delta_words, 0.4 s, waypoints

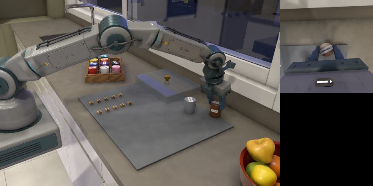R 311 500 864, 25 95 18, 58 0 -82, 45. Base. Camera 563, 0 46 89, 100 0 0

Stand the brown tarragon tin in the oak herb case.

R up 29 tipaway 0 close 11 B500500500
